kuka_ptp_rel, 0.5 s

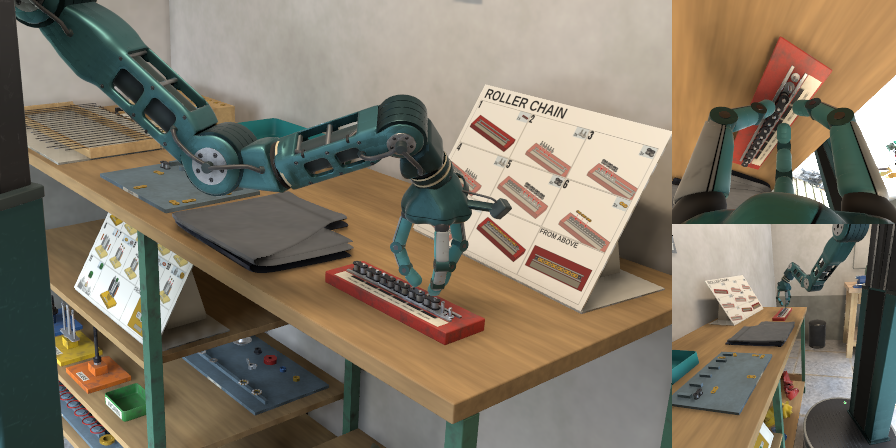R joints 78 44 69 31 -87 131, 248 -535 67, 0 0 -100, -91 40 0, 26, tips 0 -21 153, 18 10 153, -19 11 152. Torso joints 655. Base. Camera -835 -966 551, 83 45 -33, 49 -87 3

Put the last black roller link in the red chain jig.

PTP_REL {A1 -0.45, A2 -0.56, A3 3.14, A4 0.11, A5 -2.34, A6 1.11}
GRIP(24.6)
SET_thumb({thumb_x 0.0, thumb_y 2.5, thumb_z 0.8})
SET_index({index_x -2.6, index_y -0.6, index_z -0.8})
SET_middle({middle_x 1.3, middle_y -0.7, middle_z 0.0})
